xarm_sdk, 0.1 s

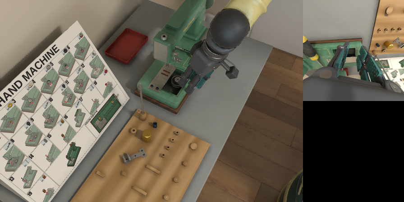R 788 35 125, 28 -1 -96, 52 84 14, 30. Base. Camera 727 605 840, 17 -54 -82, -96 -29 -1
arm.set_servo_cartesian([787.8, 35.2, 125.2, 171.5, 14.0, 146.5])
arm.set_gripper_position(230)
base.move(0.0, 0.0, 0.0)

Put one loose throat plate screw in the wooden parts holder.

arm.set_servo_cartesian([822.1, 46.6, 123.9, 177.6, 7.4, 156.6])
